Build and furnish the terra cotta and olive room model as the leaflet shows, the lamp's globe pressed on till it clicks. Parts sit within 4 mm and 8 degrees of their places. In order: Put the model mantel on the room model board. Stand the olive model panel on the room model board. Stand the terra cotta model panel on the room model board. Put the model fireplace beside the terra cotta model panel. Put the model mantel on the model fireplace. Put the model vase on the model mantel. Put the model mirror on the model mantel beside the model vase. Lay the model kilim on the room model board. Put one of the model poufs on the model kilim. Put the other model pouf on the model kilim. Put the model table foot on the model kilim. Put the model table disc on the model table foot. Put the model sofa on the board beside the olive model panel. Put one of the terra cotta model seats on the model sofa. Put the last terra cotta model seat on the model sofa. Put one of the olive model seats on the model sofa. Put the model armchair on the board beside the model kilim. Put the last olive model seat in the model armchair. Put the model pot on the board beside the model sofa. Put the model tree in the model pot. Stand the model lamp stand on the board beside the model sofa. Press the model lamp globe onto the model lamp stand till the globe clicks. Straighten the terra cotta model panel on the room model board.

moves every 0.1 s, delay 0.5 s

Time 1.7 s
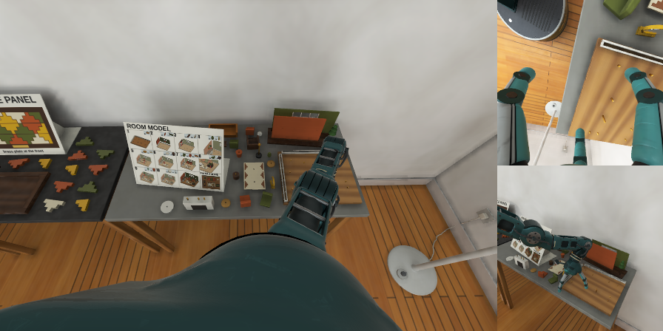C556 R565694341500600500525500597148t500416653i573542653m427542653e538613305

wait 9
R499499502501501499500
R497496514504505496500t500506500i495497500m505497500
R494493527507509492500t500512500i490494500m510494500
R489487538510513490500t500511500i490494500m510494500
R484484543513516489500t500509500i491495500m509495500
R478479545515519490500t500506500i491495500m509495500
R471476543515521492500t500505500i491495500m509495500
R464473537515522495500t500505500i491495500m509495500
R458473531514523498500t500507500i491495500m509495500
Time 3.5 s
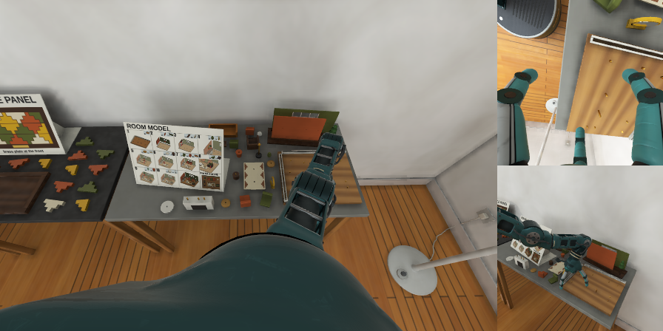C556 R563692350509599507534491594134t500425653i565538653m435538653e534615307

R453473525513523501500t500508500i491495500m509495500
R450473521511522504500t500508500i490494500m510494500
R448473513509520506500t500508499i490494499m510494499
R447471506508519508500t500508500i490494495m510494495
R445473499506518510500t500508500i490494490m510494490
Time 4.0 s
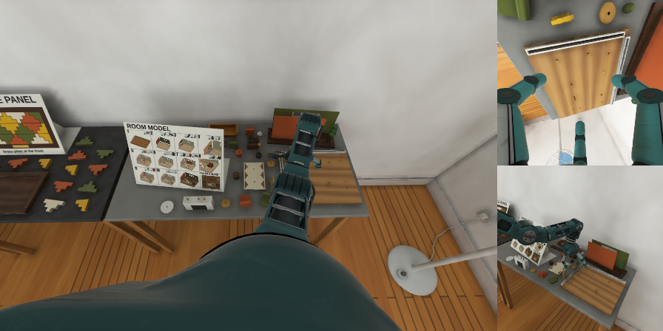C556 R549679373530592525562461568107t500435653i552530653m448530653e521619308

R445474494505516511500t500509500i495497494m505497494
R445475490503515512500t500512494i497498494m503498494
R445476486501513513500t500512490
R446477482500512513500t500505500i493496496m507496496
R448479478498511513500t500499500i500500499m500500499
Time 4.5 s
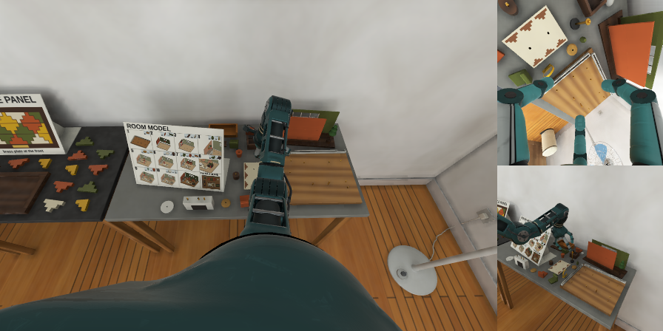C556 R520664381532590529586460531075t500447653i537521650m463521650e509623306

R450479475497509514500t500502496
R451478472496507514500t500507496i495497498m505497498
R455480470495506513500t500501497i501501500m499501500
R459483470495505512500t500500498i502501501m498501501
R464485472494504510500
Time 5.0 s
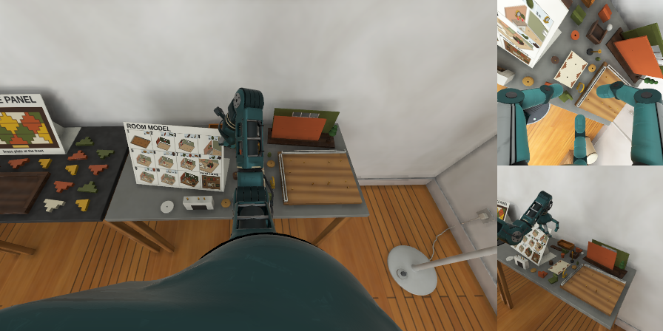C556 R490650374518595525598480506054t500461648i529517642m471517642e499627303

R472487475494503509500
R484492485
R495497495
hold
hold
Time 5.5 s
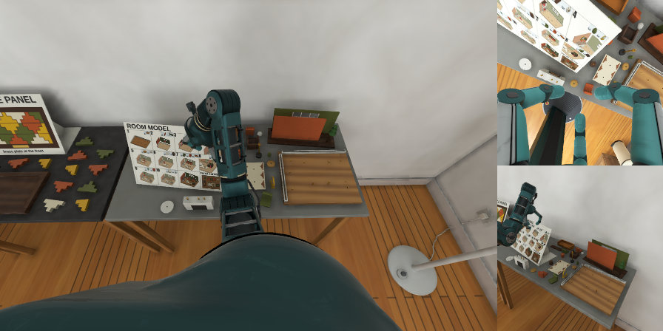C556 R464640358497598517600504494054t500464643i530518642m470518642e492629300

hold
hold
B502500496
B509500483
B518499465
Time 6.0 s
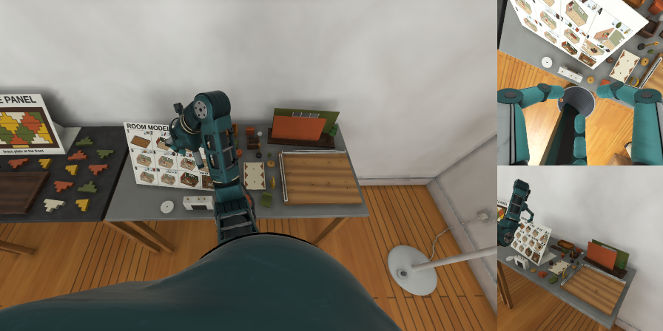C556 R458637352492599513599509492056t500464642i532518642m468518642e490629299

R503502504 B525499449
R504502505499501501500 B530498441
R503501503 B532498437
B531498441
B526499451
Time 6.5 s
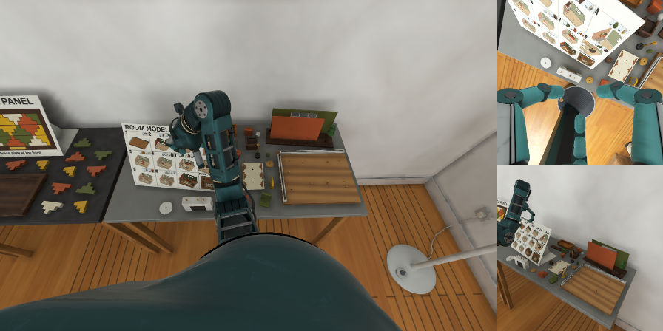C556 R458636353492599514599509492056t500464642i532518642m468518642e493629302

B518499465
R498499497 B509500482
R497499497 B505500499
B511500513
B523500524
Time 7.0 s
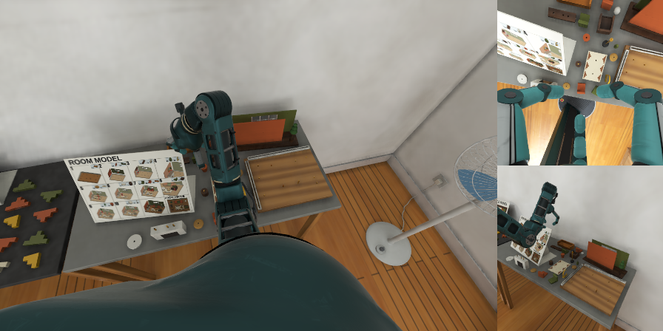C556 R458637352491599513599510491056t500464642i532518642m468518642e492629299

R500502503500499500500 B534501534
R501503507 B544502544
B552502550
B558503555
B562503561
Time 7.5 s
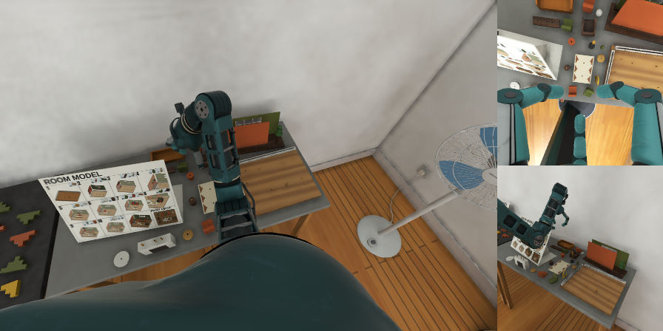C556 R458636353491599514599510491056t500464642i532518642m468518642e491629303

B565504564
B566504565
B565504563
B562503559
B557503554
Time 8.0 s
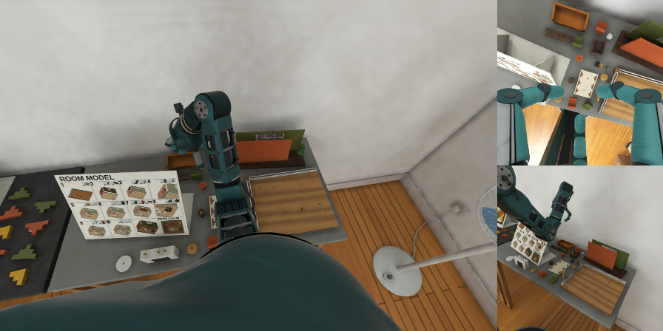C556 R457637352491599513599510492056t500464642i532518642m468518642e489629302

B550503548
B541502540
B531501529
B521501519
B511501510
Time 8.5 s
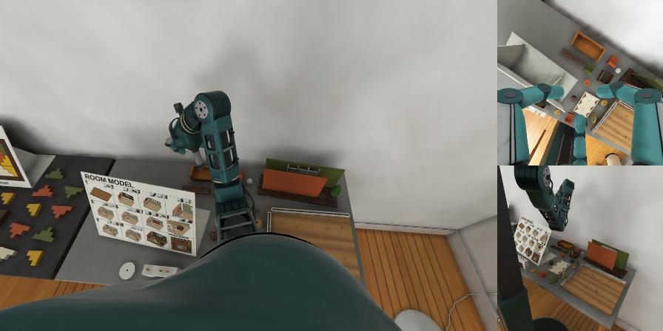C556 R457637352491599513599510492056t500464642i532518642m468518642e489629301

R501499497
hold
R500499498
hold
hold
